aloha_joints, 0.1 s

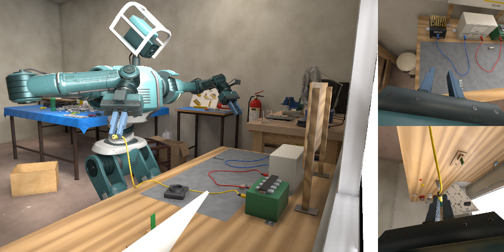R joints 106 86 -96 133 -128 108 98, 377 -463 234, 34 -63 -70, 88 48 0, 9. L joints 109 94 -98 134 -102 62 29, 414 326 216, 62 -17 -77, -27 -96 0, 30. Torso joints 359. Base. Camera 903 -958 375, -51 84 -17, 85 52 2
[1.895, 1.645, -1.717, 2.346, -1.778, 1.087, 0.498, 0.27, 1.849, 1.509, -1.677, 2.323, -2.234, 1.878, 1.718, 0.08, 0.359, 0.000, 0.000, 0.000]

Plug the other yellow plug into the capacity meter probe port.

[1.897, 1.645, -1.715, 2.346, -1.775, 1.089, 0.497, 0.27, 2.001, 1.407, -1.750, 2.382, -2.160, 1.966, 1.776, 0.00, 0.359, 0.000, 0.000, 0.000]
